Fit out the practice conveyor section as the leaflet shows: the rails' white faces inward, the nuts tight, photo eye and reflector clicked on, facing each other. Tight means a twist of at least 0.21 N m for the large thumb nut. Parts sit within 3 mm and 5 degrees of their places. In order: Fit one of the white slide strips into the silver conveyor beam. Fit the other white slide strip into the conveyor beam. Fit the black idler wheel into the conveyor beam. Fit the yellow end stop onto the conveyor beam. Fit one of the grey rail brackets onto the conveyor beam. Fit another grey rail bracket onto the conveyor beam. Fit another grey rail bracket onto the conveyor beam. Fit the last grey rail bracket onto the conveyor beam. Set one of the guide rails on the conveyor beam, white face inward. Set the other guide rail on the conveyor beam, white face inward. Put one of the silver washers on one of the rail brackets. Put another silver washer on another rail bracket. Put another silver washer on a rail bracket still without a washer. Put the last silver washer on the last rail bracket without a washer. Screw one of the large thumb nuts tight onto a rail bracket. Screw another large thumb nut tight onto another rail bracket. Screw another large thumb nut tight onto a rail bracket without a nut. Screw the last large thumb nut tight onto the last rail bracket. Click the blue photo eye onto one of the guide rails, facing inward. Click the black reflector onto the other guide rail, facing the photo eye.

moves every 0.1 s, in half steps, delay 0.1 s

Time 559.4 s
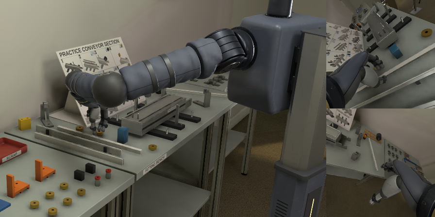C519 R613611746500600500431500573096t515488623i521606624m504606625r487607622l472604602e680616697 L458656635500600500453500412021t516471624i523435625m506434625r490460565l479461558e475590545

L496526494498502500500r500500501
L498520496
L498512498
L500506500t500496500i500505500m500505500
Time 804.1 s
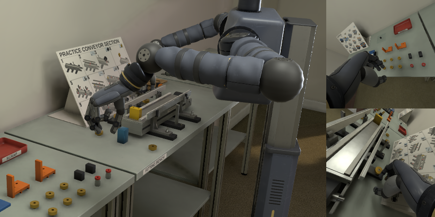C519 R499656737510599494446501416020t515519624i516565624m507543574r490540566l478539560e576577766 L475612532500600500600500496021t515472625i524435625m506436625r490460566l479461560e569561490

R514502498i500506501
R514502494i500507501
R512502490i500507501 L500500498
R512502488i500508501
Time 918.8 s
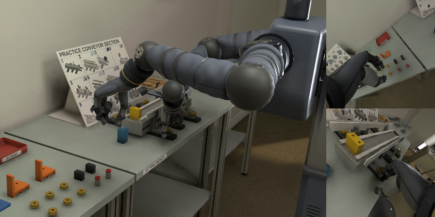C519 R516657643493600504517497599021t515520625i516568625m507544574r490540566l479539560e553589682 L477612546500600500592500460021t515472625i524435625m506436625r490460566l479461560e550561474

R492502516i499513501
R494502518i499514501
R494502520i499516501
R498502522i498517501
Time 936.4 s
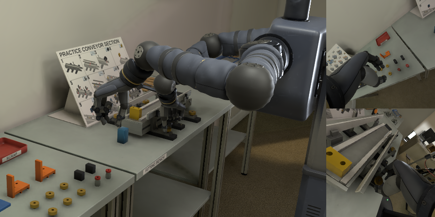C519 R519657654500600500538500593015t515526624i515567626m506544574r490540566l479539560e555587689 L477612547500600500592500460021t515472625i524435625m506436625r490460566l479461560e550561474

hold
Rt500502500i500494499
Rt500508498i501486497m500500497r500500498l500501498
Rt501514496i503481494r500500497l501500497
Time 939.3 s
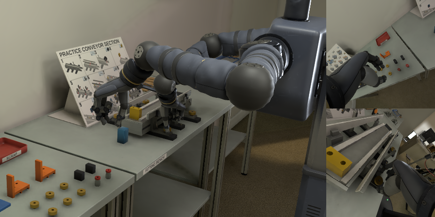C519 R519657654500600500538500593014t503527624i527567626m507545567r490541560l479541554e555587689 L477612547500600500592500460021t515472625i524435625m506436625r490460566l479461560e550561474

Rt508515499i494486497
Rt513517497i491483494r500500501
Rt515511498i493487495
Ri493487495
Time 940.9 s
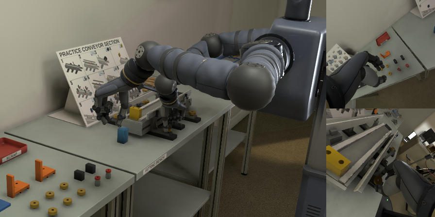C519 R519657653500600500537500593016t516525624i515569626m507545570r490540563l479541556e555587689 L477612546500600500592500460021t515472625i524435625m506436625r490460566l479461560e550561474

Rt484505500i515495500
Rt484508500i514492500
Rt493510500i506491499
Rt504513499i497487497
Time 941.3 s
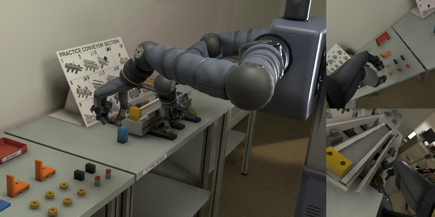C519 R519657654500600500538500593012t501528624i530566626m507545570r490540563l479541556e555587689 L477612547500600500592500460021t515472625i524435625m506436625r490460566l479461560e550561474

Rt512517498i491484495
Rt516511499
hold
Rt515511497i494487495
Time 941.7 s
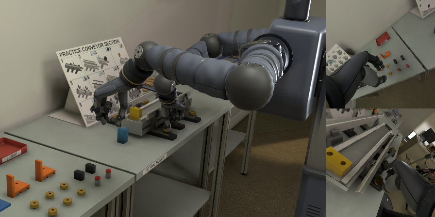C519 R519657654500600500538500593003t501535624i528560625m507545570r490540563l479541556e555587689 L477612547500600500592500460021t515472625i524435625m506436625r490460566l479461560e550561474

Rt515512496i493486494
Rt515513496i492486494
Rt517514495
Ri494485494
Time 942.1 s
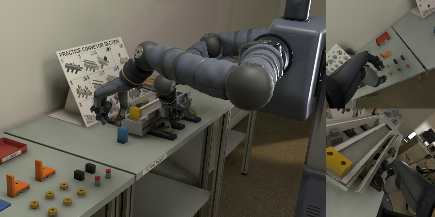C519 R519657654500600500537500593005t502533623i525562626m507545570r490540563l479541556e555587689 L477612547500600500592500460021t515472625i524435625m506436625r490460566l479461560e550561474

Rt518516495i495484494
hold
Rt514515495
Rt515509498i498489497
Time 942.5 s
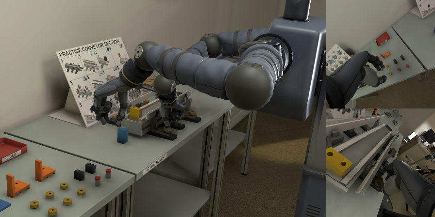C519 R518657654500600501537500593008t502531623i519564626m507545570r490540563l479541556e555587689 L477612547500600500592500460021t515472625i524435625m506436625r490460566l479461560e550561474

R496498498t512498500i498500499
Rt511492501i497506500
Ri498505500
Rt505497500
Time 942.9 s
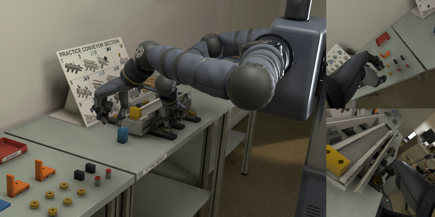C519 R519657653500600500537500593014t512527623i515567626m507545570r490540563l479541556e555587689 L477612547500600500592500460021t515472625i524435625m506436625r490460566l479461560e550561474

Rt500499500i500501500
Ri501501500
Ri501500500
Rm500500502r500500502l500499501
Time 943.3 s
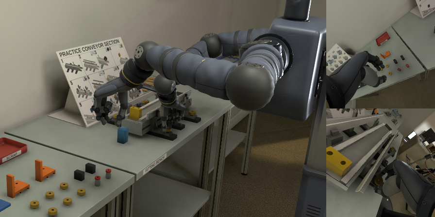C519 R519657654500600500538500593018t516524624i514570626m507545570r490540563l479541556e555587689 L477612547500600500592500460021t515472625i524435625m506436625r490460566l479461560e550561474

Rt499500501l500498503
Rt499498501i500501500r500500502
Rt499496501i500504500m500500502r500500502l500500502
Rl500500501
Rt500498500
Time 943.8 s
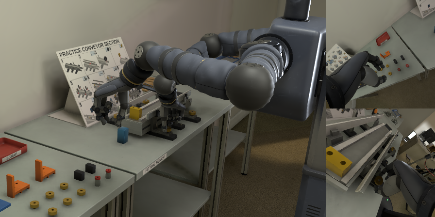C519 R519657654500600500538500593021t515522625i515571626m507545572r490540565l479539559e555587689 L477612547500600500592500460021t515472625i524435625m506436625r490460566l479461560e550561474

Rm500499502
hold
hold
R500486500e496486500
R500464500e492458504
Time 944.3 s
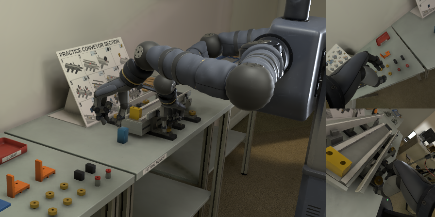C519 R519657654500600500538500593024t515520625i515574626m507544574r490540566l478539559e555587689 L477612547500600500592500460021t515472625i524435625m506436625r490460566l479461560e550561474

R500442500e492448506
R500428500
R502430500
R500446500
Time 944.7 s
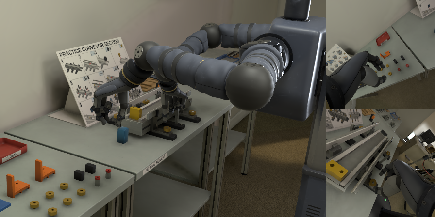C519 R519644653500600500538500593024t515520625i515574626m507544574r490540566l478539559e554577691 L477612547500600500592500460021t515472625i524435625m506436625r490460566l479461560e550561474

R500468502
R500488502
hold
hold
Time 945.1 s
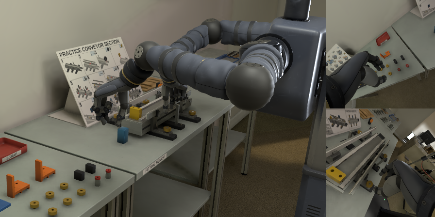C519 R519638654500600500538500593024t515520625i515574626m507544574r490540566l478539559e554574692 L477612547500600500592500460021t515472625i524435625m506436625r490460566l479461560e550561474

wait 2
Rt500498500i500502500m499500501
Rt500491501i501511501m499501513
Rt500480501i502521501m498511534
Rt500473499i506526499m499541547
Rt500476498i506520498m500553536
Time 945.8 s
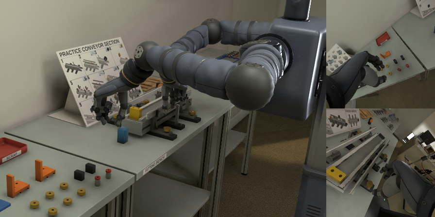C519 R519638654500600500538500593047t515507626i517590627m505548599r490540566l478539559e554574692 L477612547500600500592500460021t515472625i524435625m506436625r490460566l479461560e550561474

Ri506511497m502545515
Rm502528502
hold
hold
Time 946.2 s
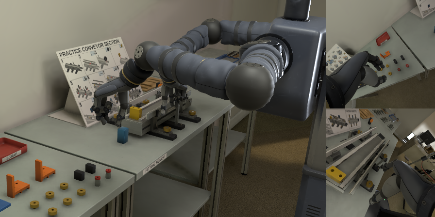C519 R519638654500600500538500593096t515488623i523602625m506603626r490540566l478539559e554574692 L477612547500600500592500460021t515472625i524435625m506436625r490460566l479461560e550561474

hold
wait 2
R496480498500496500500t500510502i500497500m500496500e496476496
R488462494500490500500t500517502i500491500m500489500e490446490
R470458485500476500500m500489500e487430476
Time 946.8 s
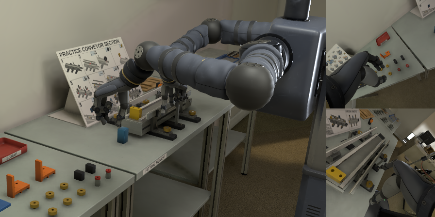C519 R518637654500600500537500593096t515490623i523600626m506605626r490540566l478539559e554572691 L477612547500600500592500460021t515472625i524435625m506436625r490460566l479461560e550561474

R452466479500458500500t500511500m500489500e485430464
R444478477500446500500t500509500i501493499m500488500e489450468
R446492477500442500500t500510500i500490500m500488500e492492482
R450500479500440500500t500510500i500489500m500488500e496518496
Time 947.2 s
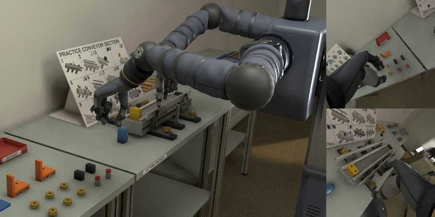C519 R509630649500600500509500600069t515507625i523591626m506590626r490540566l479539559e551558685 L477612546500600500592500460021t515472625i524435625m506436625r490460566l479461560e550561474

R454506481500440500500i500490500m500495500e500512502
R454508481500440502500t500501500i500496500m500495500
R454508479498440502500t500497500m500499500e504506510
R452512479498440500500t500506499i500497499m500494499r500500499
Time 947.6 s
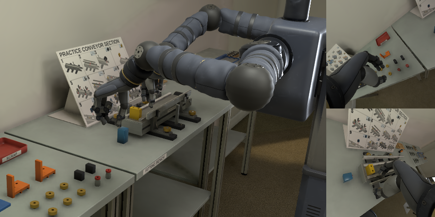C519 R499630645500600501465500594048t515516625i524578626m506580626r490540566l479539559e551560685 L477612547500600500592500460021t515472625i524435625m506436625r490460566l479461560e550562474

R452516479500440500500t500502500i500498500m500498500r500500501
R448524479500440502500t500508499i500495499m500496499r500500499
R446532479498442502500t500499500i500499500m500501500r500500501
R452544481498454502500
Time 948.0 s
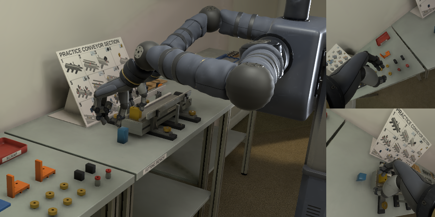C519 R488634640501600501428500569042t515519625i524576625m506576625r490540566l479539559e551562686 L477612547500600500592500460021t515472625i524435625m506436625r490460566l479461560e550561474

R462552485498468502500i500502500e498552496
R478550490498482502500i500501500e500564498
R492542496e504548502
R500524502e500524498
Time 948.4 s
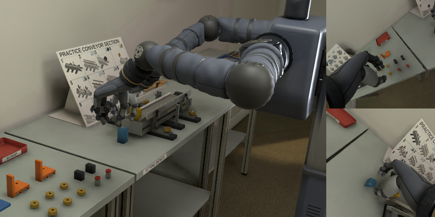C519 R480643637500600501412500548043t515518624i524576625m506577625r490540566l479539559e551572685 L477612547500600500592500460021t515472625i524435625m506436625r490460566l479461560e550561474

R502508502500500500500e502504502
Re500502500
hold
hold
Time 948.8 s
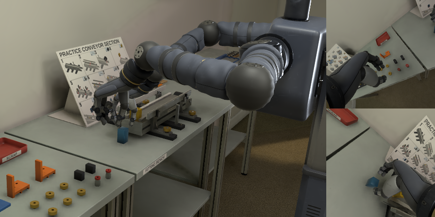C519 R480647637500600500412500547044t515518624i524576625m506577625r490540566l479539559e551575685 L477612547500600500592500460021t515472625i524435625m506436625r490460566l479461560e550561474

R500500500
hold
R500500498
hold
hold
